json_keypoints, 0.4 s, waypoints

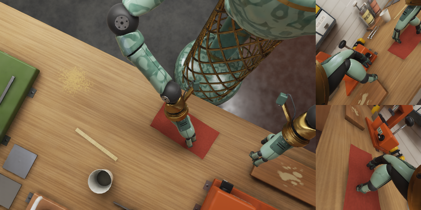R 416 -25 13, 2 2 -100, 65 76 2, 61, tips 12 3 104, 18 76 106, 3 76 105. L 382 169 123, 5 -2 -100, -97 23 -6, 31, tips 13 -18 104, 18 -61 105, 3 -61 105. Camera 478 -83 936, -10 -6 -99, -44 90 -1
{"right": {"points": [414.1, -27.6, 133.3, 389.8, -55.9, 12.3, 442.4, 5.0, 14.3], "thumb": [11.8, 2.6, 104.1], "index": [17.7, 75.5, 105.6], "middle": [3.3, 75.9, 105.0]}, "left": {"points": [375.7, 171.2, 243.1, 357.5, 175.2, 121.8, 406.8, 163.3, 124.7], "thumb": [12.8, -17.7, 104.4], "index": [18.0, -61.0, 105.2], "middle": [3.5, -61.2, 105.0]}}

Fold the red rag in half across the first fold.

{"right": {"points": [412.7, -30.7, 130.5, 381.9, -50.6, 9.6, 448.7, -8.5, 11.4], "thumb": [12.8, 3.6, 104.9], "index": [17.7, 75.6, 105.5], "middle": [4.3, 75.8, 106.0]}, "left": {"points": [375.5, 171.3, 243.4, 357.3, 175.3, 122.2, 406.9, 163.3, 125.1], "thumb": [12.7, -17.0, 103.6], "index": [18.1, -61.2, 104.7], "middle": [3.5, -61.9, 105.1]}}
